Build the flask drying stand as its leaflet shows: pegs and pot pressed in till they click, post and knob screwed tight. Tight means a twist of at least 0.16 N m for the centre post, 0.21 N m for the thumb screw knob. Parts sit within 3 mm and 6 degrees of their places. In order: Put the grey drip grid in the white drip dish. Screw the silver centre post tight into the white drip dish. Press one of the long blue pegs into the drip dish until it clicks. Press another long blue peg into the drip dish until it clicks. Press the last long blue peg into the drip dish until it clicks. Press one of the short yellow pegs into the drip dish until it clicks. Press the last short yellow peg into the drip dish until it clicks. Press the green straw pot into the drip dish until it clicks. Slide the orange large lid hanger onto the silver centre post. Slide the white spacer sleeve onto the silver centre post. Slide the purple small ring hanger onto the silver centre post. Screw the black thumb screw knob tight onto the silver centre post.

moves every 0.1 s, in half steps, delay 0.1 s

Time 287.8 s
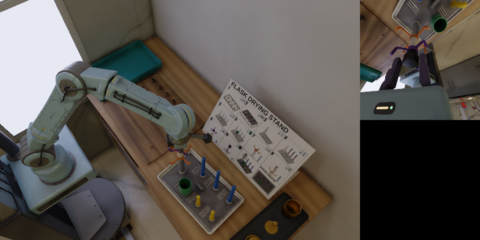C558 R489723359500600499523499403039e414657387

R513500509501392499500
R513500512501390499500
R509500514500390500500
R507500517500390500500
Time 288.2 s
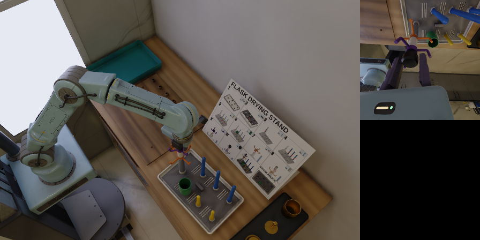C558 R492723361500600499586499449039e415657381

R504500517500390500500
R501500517501390499500
R497500516501390499500
R492500515500392500500
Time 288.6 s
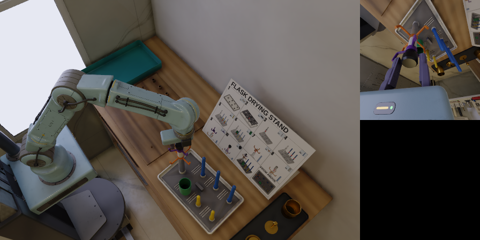C558 R493723365501600500592499539039e413655375

R489500515500390500500
R486500512500390500500
R483498507501392499500
R485500505501392499500
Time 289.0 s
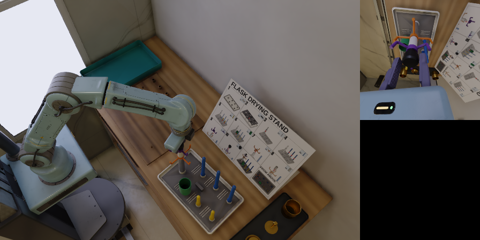C558 R490723367501600500543500590039e411653372

R483500501500390500500
R482500500500390500500
R483500495501392499500e486492468
R487500491501396499500e487494467
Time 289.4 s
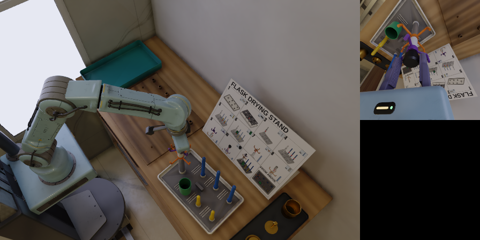C558 R487723368500600500462500593039e408651367

R487500488501396499500
R489500488501396499500
R492500485500396500500
R496500483500394500500
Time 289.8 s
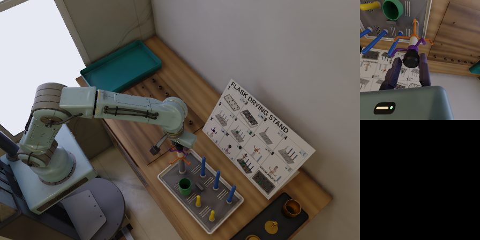C558 R484723365500600501408500538039e406650361

R501500484501396499500
R502498483501394499500
R505500483501396499500
R508502485501398499500
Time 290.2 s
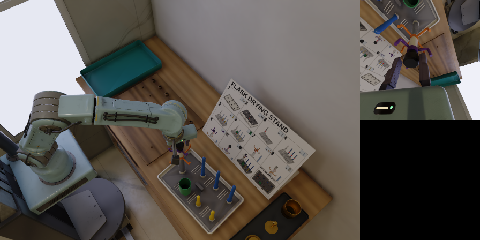C558 R484723361500600500412500453039e406651353

R509500490501412499500
R510500498500434500500
R509500502500460500461
hold
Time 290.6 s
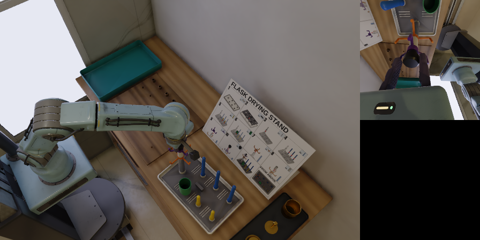C558 R486723360499600500445500417039e408653350

hold
R500500500500500500500
hold
hold
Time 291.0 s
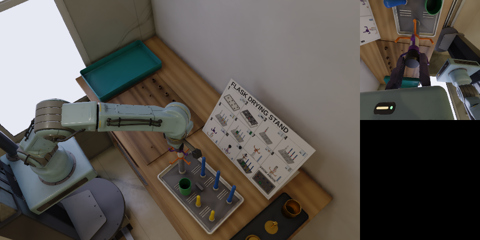C558 R486723360499600500448500415030e408654350

R497500500500512500500
R496500502500534500500
R493500505499562501500
R492500509499586501500
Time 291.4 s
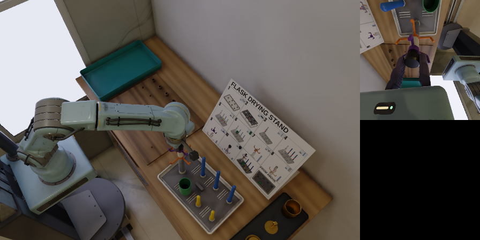C558 R486723360500600500434500425030e408653351

R493500510499600501500
R496500513499604501500e497494521
R498500514499604501500
R501500514500606503500
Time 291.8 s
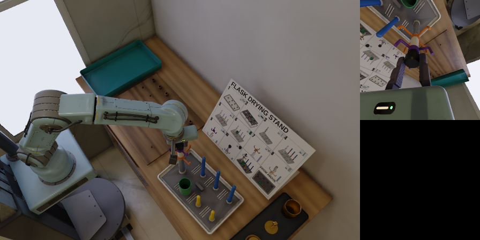C558 R484723363500600501400501490030e406651355

R506500514500604503500
R508500512500604503500
R511500512500606503500
R513500509500604503500
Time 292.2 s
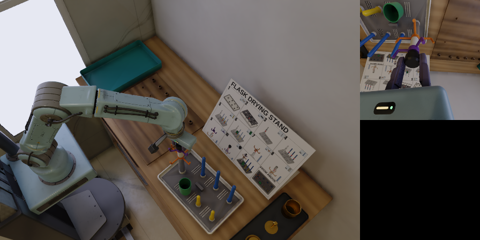C558 R485723366502600500423501564030e406650361

R516502506502604504500
R519502503502606504500
R518502500502610504500
R518502498501610501500
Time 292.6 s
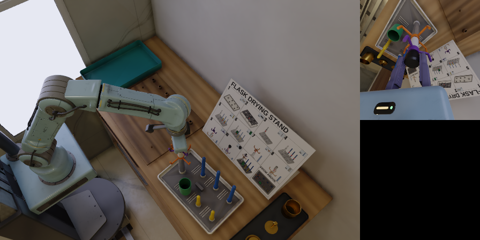C558 R487723367501600500492500600030e408651368

R519502493501610501500
R517502491501610501500
R516502488501610501500e515512513
R513502485501610501500e513512512
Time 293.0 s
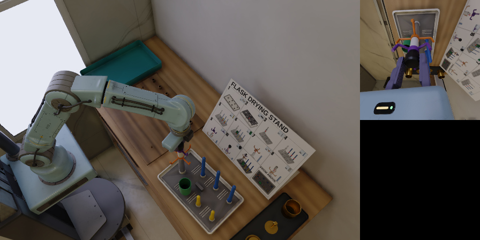C558 R491723366501600499576500565030e412654374

R510502482501608501500e512510516
R506502481500608500500e511510518
R503502481499610501500e508508518
R500502482500608503500e508508521
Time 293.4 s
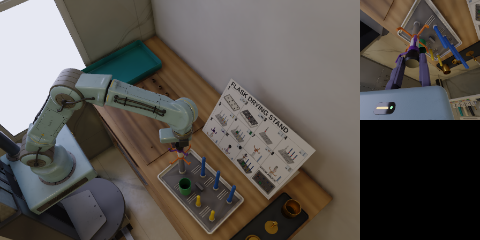C558 R492723364501600499600499498030e413655377

R498502482500608503500e507508522
R493502483500610503500
R491502486500610503500
R488502489500608503500
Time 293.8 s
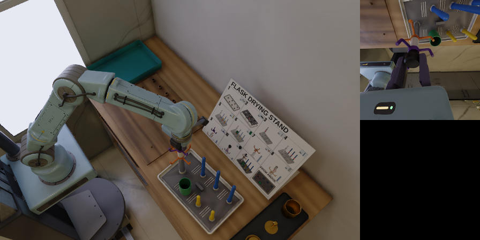C558 R491723361501600499566499425030e414656382

R488502492500602503500
R488502495500582503500
R493502496501554501500
R496502499501528501500
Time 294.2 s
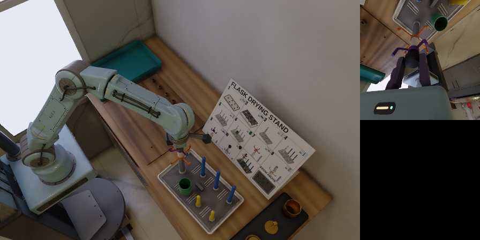C558 R489723360500600499505499400030e414657388

R499502499
hold
hold
R500502500501500501514
R500502500501500501509
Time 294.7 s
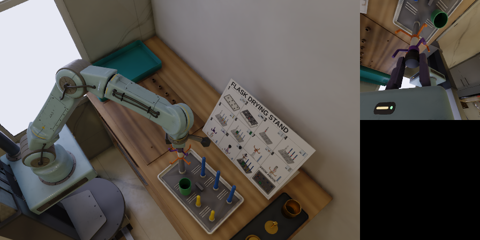C558 R488723360500600499497499400030e414658389

hold
R500500500
R501500499500488500500
R506498497500466500500
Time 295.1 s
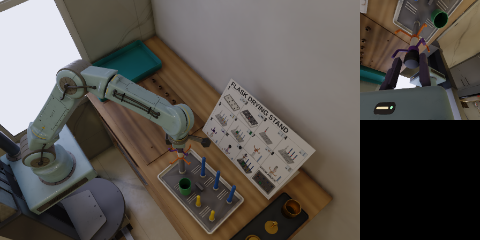C558 R488724359500600500497500400039e414658389

R510498498500438500500
R513500501500410500500
R514500505500396500500
R515498511501392499500
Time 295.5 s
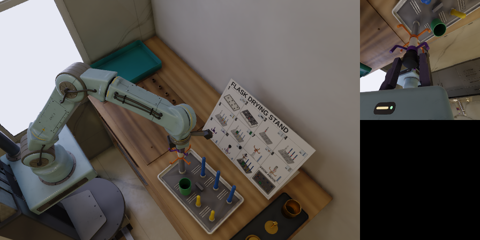C558 R490723359500600499541499409039e414657385

R512500514501390499500
R508500515500390500500
R504500517500390500500
R501500517500390500500
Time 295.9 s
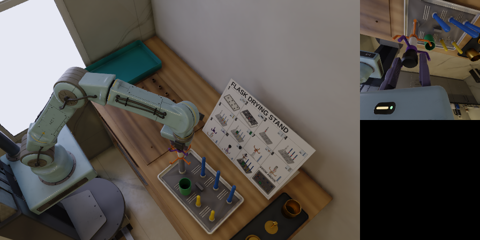C558 R493723362500600499595499468039e415656379

R498500517500390500500
R495500517501390499500
R491500513501390499500
R488500511500390500500
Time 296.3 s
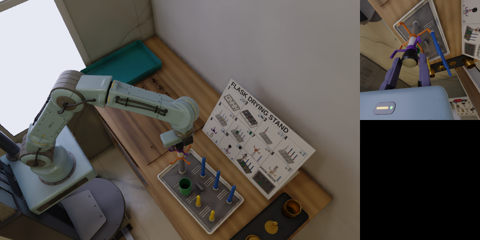C558 R492723366501600500588499548039e413655375

R486500509500392500500
R485500508500390500500
R482500502501390499500
R483500501501390499500e484490467
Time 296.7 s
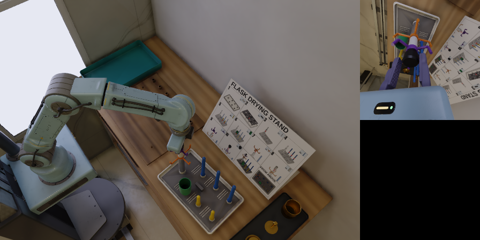C558 R489723368500600500524500597039e411653370

R483498495501390499500
R484498494500394500500
R485500492500396500500
R489500488501396499500
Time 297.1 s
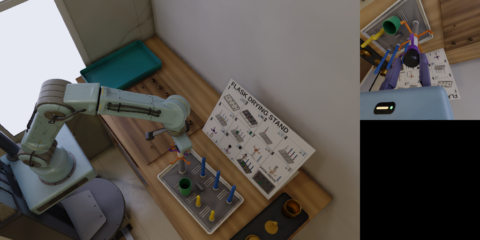C558 R486723367500600500445500583039e407651364

R491500483501394499500
R493500483501396499500
R498500485501396499500
R502500483501396499500
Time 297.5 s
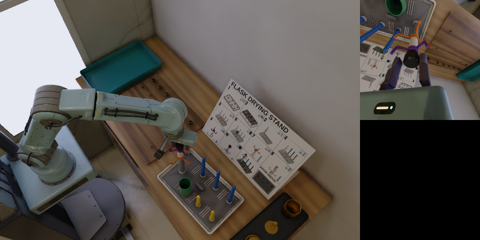C558 R484723364500600501400500509039e406651357

R503500484500396500500
R506500484500396500500
R509500487501402499500
R510500492501422499500
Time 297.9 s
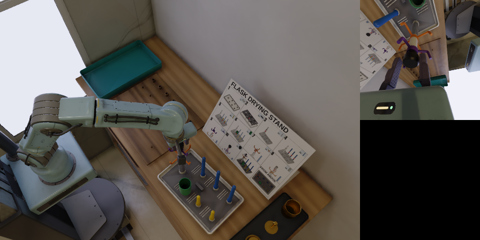C558 R485723360499600500422499437039e407653351

R508500500500446500461
R506502503500472500500
hold
hold
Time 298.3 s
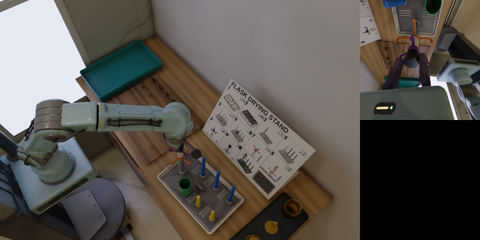C558 R486724360499600500448500415032e408654350

hold
hold
R499500499500504500500
R497500500500524500500
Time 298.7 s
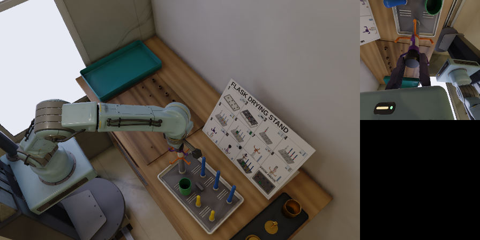C558 R486724360500600500448500415030e408654350

R494500503500548500500
R493500507500574500500
R493500510499594501500
R495500512499604501500
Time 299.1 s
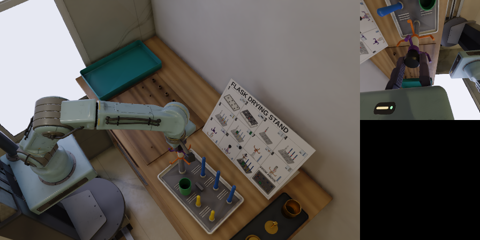C558 R485724361500600500417500444030e407652354

R496500513499604501500e498494520
R501500514499604501500
R504500514500604503500
R508500512500606503500
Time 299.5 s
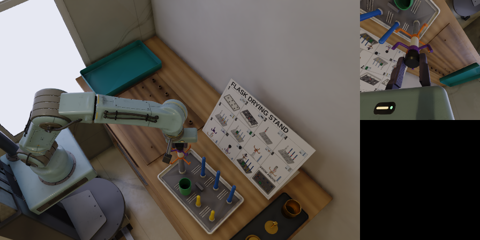C558 R484724364501600501400501510030e406651357

R511500512500606503500
R513500509500604503500
R515500508500606503500
R517500505500606503500
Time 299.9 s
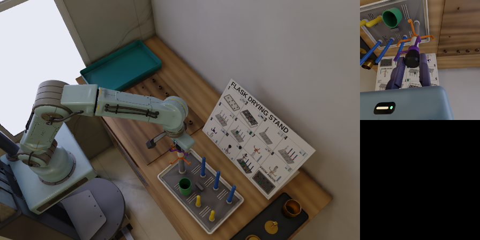C558 R486723366502600500437501578030e407650363

R517500502502608504500
R518502498502610504500
R518502495501608501500
R518502492501608501500
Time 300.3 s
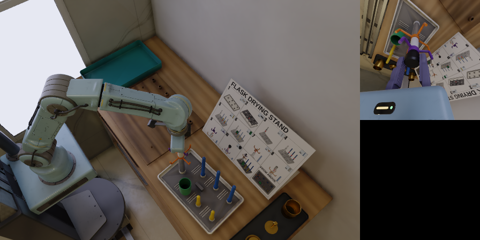C558 R488723367501600500514500599030e409652369

R516502488501610501500
R513502485501610501500
R512502484501610501500e513512512
R509502481500610500500
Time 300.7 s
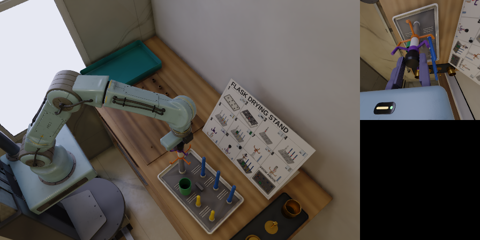C558 R491723366501600499588500548030e413654375

R505502480499610501500
R502502480500608503500
R498502482500610503500
R495502482500610503500
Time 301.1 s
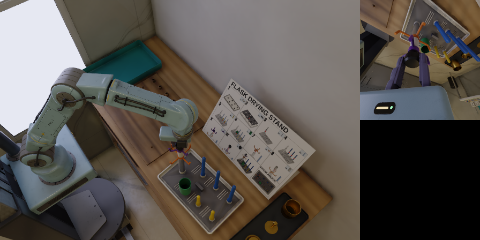C558 R492723363501600499598499478030e414656379

R492502485500610503500
R489502488500608503500
R488502489500608503500
R488502492500594503500
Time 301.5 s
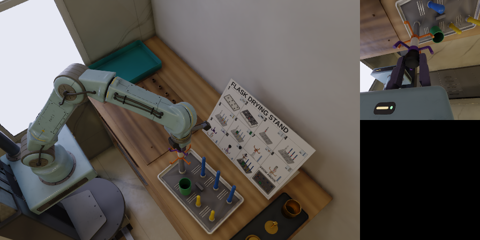C558 R490723360500600499541499409030e414657386

R491502495500570503500
R494502497500540503500
hold
R500502497501504501500
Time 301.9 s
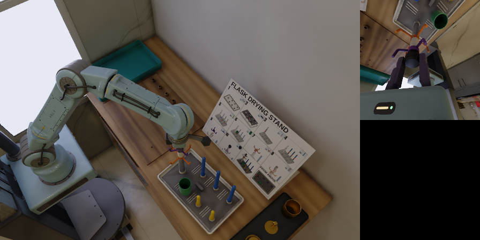C558 R488723360500600499498499400030e414658390

hold
hold
R501502499501498501515
R501502499501498501509
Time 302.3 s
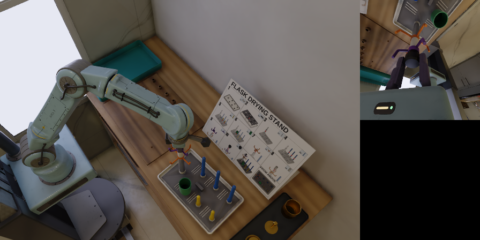C558 R488724360500600499497499400031e414658389

hold
R499500501
R501500499500488500500
R506498497500464500500
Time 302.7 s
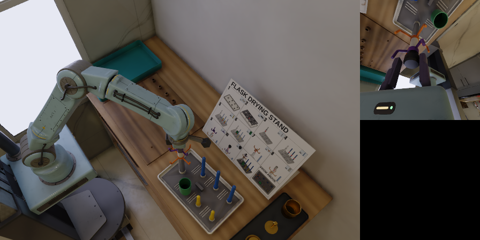C558 R488724359500600500498500400039e414658389

R510498498500434500500
R514500502500408500500
R516500506500390500500
R515500511501386499500
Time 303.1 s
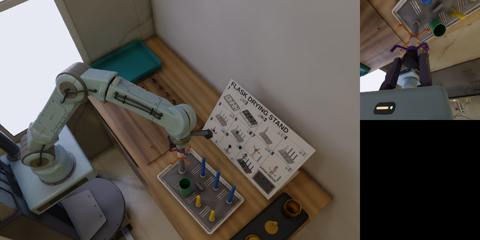C558 R491724359500600499551499414039e415657383

R511500515501384499500
R507500517500386500500
R504500517500386500500
R501498517500386500500e494492471
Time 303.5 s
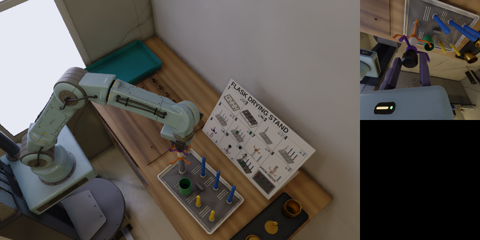C558 R493724363500600499599500484039e414656378

R495498517501386499500
R492500517501386499500
R489500515500386500500
R486500512500386500500
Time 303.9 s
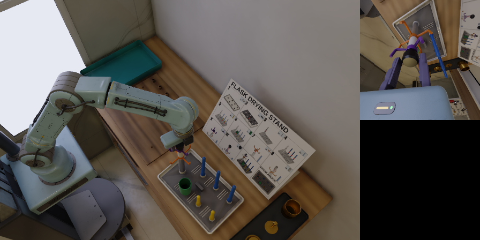C558 R492724366501600500583499556039e413655373

R485500508501386499500
R483500504501390499500
R483500501500390500500
R483498498500390500500
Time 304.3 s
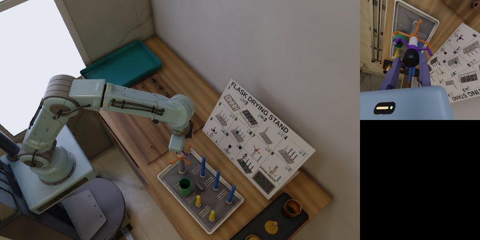C558 R489724368501600501512499599039e410652369

R483500495501392499500
R485500492501396499500
R487500488501396499500
R491498486501396499500
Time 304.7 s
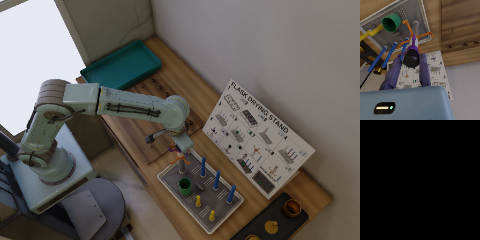C558 R485724367500600501429500570039e407651362

R492498485501400499500
R498500490500420500500
R504502493500444500461
R504500496500470500500
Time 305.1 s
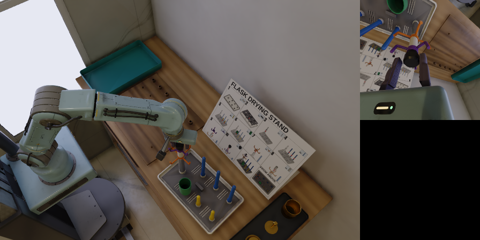C558 R484723364500600501401499516039e406651358

hold
R503500497
hold
hold
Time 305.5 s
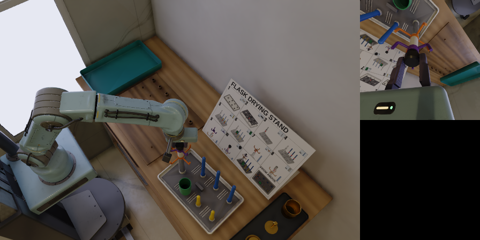C558 R484723364499600501400499502030e407651357

R501500499500504500500
R503500500500522500500
R503500503500544500500
R505500507499572499500
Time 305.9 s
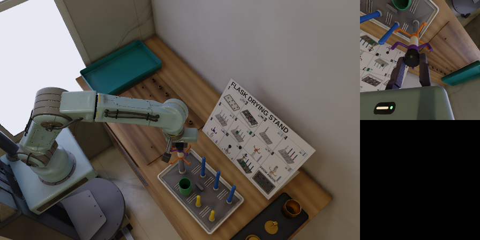C558 R484723364499600501400499507030e407651358

R506500508500594500500
R509500508499602501500e505502518
R512502508499606501500
R513502506499606501500
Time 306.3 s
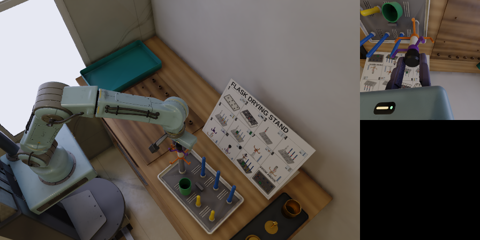C558 R486723366501600501430500571030e407651363

R513502504499606501500
R516502501499606501500
R515502498499606504500
R515502495499606504500
